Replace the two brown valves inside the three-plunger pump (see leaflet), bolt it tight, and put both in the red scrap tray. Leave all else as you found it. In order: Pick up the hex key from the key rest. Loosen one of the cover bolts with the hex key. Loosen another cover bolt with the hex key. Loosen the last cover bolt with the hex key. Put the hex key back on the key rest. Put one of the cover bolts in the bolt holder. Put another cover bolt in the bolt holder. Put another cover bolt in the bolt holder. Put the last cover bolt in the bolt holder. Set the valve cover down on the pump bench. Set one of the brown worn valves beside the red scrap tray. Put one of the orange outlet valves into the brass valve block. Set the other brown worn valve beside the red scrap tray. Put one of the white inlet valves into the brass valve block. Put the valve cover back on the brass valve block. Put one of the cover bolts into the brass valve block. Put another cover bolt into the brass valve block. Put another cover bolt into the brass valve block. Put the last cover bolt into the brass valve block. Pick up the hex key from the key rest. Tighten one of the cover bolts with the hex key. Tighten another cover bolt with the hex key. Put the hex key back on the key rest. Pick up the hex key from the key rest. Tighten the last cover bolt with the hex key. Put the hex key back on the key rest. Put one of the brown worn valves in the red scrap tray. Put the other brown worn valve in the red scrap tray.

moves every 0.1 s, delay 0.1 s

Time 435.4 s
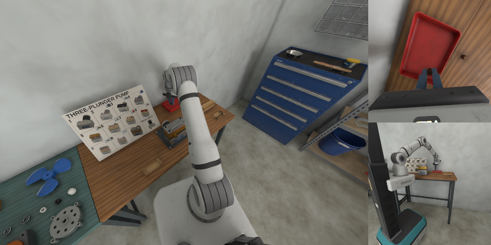C550 R473658436498600499594501467012e498563354 E480549

hold
R500506501
R499511502
R499514501
R499512501
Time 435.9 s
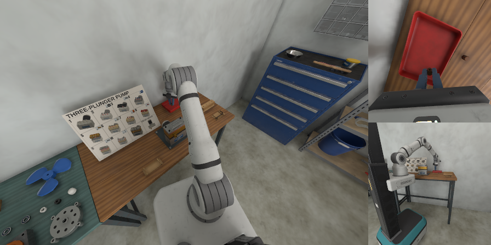C550 R473662436498600498594501467012e497565355 E480549

R500510500
R501509500
R501509499
R501507498
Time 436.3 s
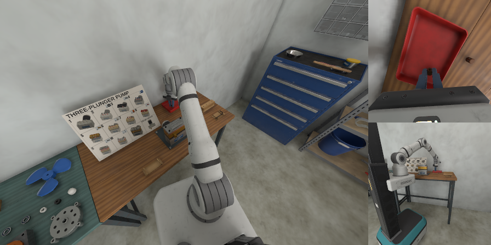C550 R473665436498600499594501467012e497567356 E480549

R501504499
hold
hold
R501502500500500500518
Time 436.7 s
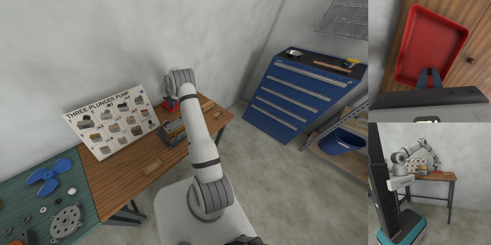C550 R473667436498600499594501467012e497567357 E480549

hold
hold
R500500500
hold
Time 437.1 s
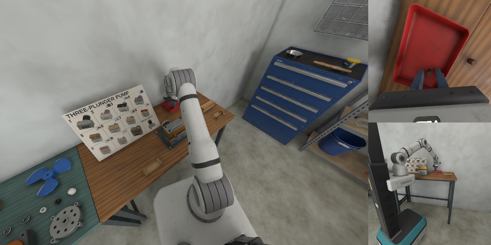C550 R473667436498600499594501467030e497567357 E480549

hold
R499494500
R498484500
R505475499500498500500
R517472497500494500500
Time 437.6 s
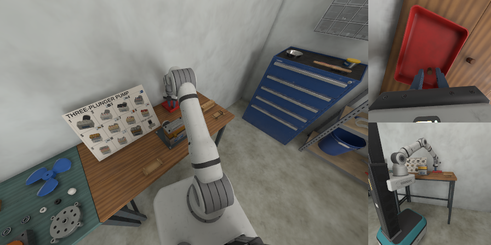C550 R473663436498600499594501467030e498564355 E480549

R534474496500488500500
R548481493500482500500
R554491491500480500500
R551502490500482500500
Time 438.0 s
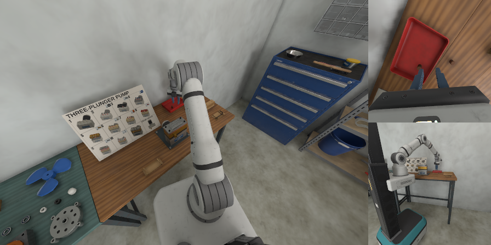C550 R487654434498600499599502486030e507556351 E480549

R537511492499487500500
R520517496499493499500
R506515498
R500508499
